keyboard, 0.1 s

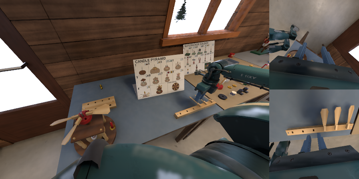R 400 424 370, 3 100 -5, 89 -1 46, 22. L -543 263 36, 1 100 0, -73 0 68, 51. Base. Head -20 43. Camera 548, 0 69 73, 100 0 0

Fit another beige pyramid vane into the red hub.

R> d13 f12 w4 e2
